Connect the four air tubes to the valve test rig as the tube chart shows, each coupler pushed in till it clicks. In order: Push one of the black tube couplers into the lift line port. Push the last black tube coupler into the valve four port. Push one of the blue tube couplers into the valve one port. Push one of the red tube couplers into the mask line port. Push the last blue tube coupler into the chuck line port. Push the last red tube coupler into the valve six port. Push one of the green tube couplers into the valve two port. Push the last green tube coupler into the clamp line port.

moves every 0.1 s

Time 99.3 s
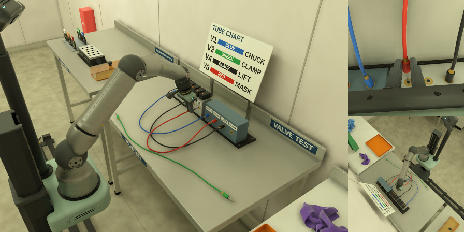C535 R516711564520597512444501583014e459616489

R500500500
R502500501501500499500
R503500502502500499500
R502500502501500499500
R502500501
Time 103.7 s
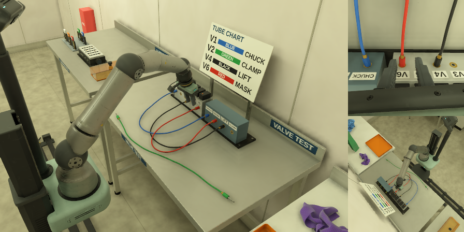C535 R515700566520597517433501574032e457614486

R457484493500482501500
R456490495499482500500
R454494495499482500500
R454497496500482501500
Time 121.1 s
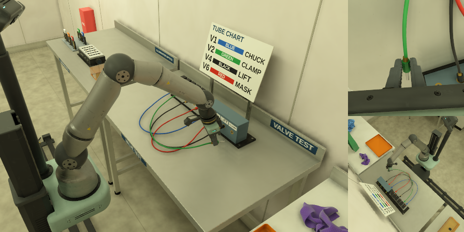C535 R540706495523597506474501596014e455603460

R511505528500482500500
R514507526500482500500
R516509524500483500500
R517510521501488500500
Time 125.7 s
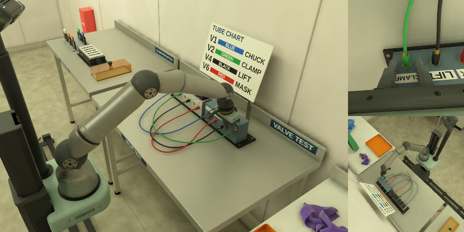C535 R558705516520597513444500583032e473620466

R482463488
R476462483
R470464479
R468468478
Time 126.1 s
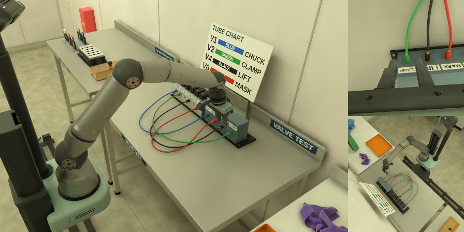C535 R547689508520597513444501583032e461607460

R467472478
R469477480
R472481482
R481487488
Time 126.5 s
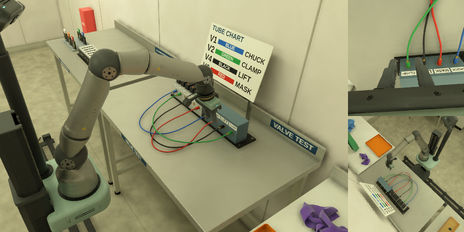C535 R534679500520597513444501583032e445597455

R492495495
R499500499
hold
hold
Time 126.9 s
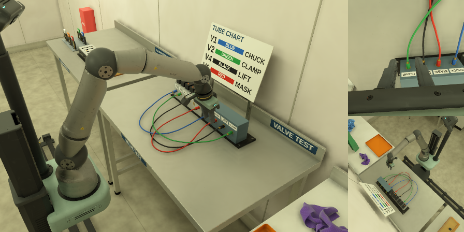C535 R533679499520597513444500583032e443596454

hold
hold
hold
hold
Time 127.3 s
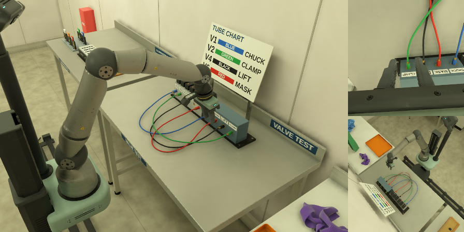C535 R533679499520597513444500583032e443596454

hold
hold
hold
hold
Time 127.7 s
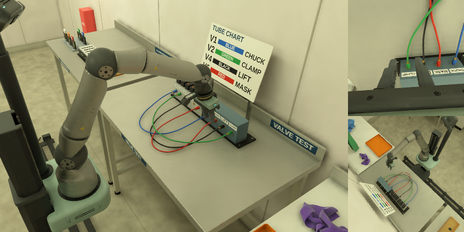C535 R533679499520597513444500583032e443596454

done
